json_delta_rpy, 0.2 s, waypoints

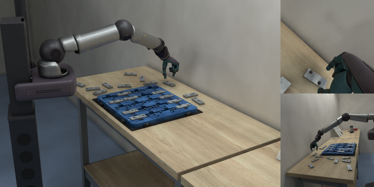R 740 339 60, 0 0 -100, 92 40 0, 32, tips 15 14 124, 15 79 126, 7 43 74, -9 40 66, -21 39 60. Base. Camera -11 -1737 810, 25 90 -37, 96 -26 0

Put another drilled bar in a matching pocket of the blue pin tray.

{"arm": {"position": {"x": 2.5, "y": 5.8, "z": -35.3}, "rotation": {"roll": -0.1, "pitch": 0.1, "yaw": -1.0}, "grip": 0.27, "thumb": {"thumb_x": 0.0, "thumb_y": 4.3, "thumb_z": 0.0}, "index": {"index_x": 0.0, "index_y": -5.0, "index_z": 0.0}, "middle": {"middle_x": -0.3, "middle_y": 0.0, "middle_z": -0.6}, "ring": {"ring_x": 0.0, "ring_y": 0.0, "ring_z": -0.3}, "little": {"little_x": 0.9, "little_y": 0.0, "little_z": -0.2}}, "base": {"forward": 0.0, "left": 0.1, "turn_left": 0.0}}
